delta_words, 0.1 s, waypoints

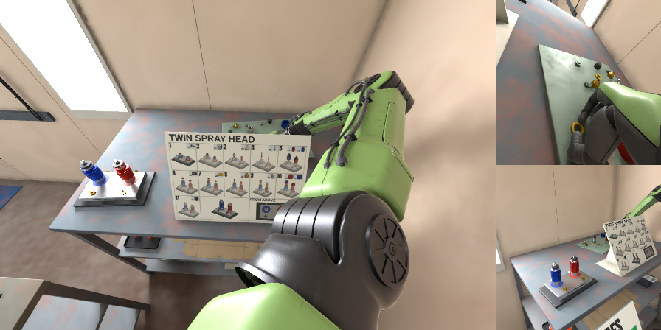R 109 623 587, 0 100 0, -82 0 57, 7, tips 18 31 106, 18 61 108, 6 44 65, -10 42 58. Base. Head -52 50. Camera 1467, 0 77 64, 100 0 0

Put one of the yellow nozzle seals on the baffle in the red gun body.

R up 10 close 7t500502499i501496498m500501499r500500500 B500500500 E501501
